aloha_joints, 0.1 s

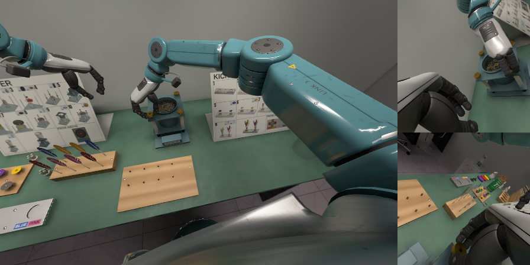R joints 101 6 -100 53 130 -62 -61, 567 36 167, 1 0 -100, -12 99 0, 19, tips 16 29 124, 21 63 126, 4 63 126. L joints 83 29 -44 68 76 -84 -24, 634 189 253, 0 0 -100, -59 80 0, 19, tips 15 -30 125, 21 -64 126, 4 -64 125. Torso joints 267. Base. Head -19 53. Camera 155 -24 533, 57 -20 -80, -33 -95 0
[1.453, 0.508, -0.766, 1.194, 1.328, -1.475, -0.426, 0.20, 0.015, -0.030, 0.125, 0.021, -0.064, 0.126, 0.004, -0.064, 0.125, 1.768, 0.108, -1.751, 0.921, 2.261, -1.079, -1.066, 0.20, 0.016, 0.029, 0.124, 0.021, 0.063, 0.126, 0.004, 0.063, 0.126, 0.267, 0.000, 0.000, 0.000, -0.331, 0.921]

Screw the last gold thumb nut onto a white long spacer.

[1.453, 0.508, -0.766, 1.194, 1.328, -1.475, -0.426, 0.20, 0.015, -0.030, 0.125, 0.021, -0.065, 0.126, 0.004, -0.064, 0.125, 1.760, 0.106, -1.751, 0.917, 2.258, -1.076, -1.069, 0.04, 0.015, 0.035, 0.123, 0.020, 0.059, 0.125, 0.004, 0.059, 0.125, 0.267, 0.000, 0.000, 0.000, -0.329, 0.921]
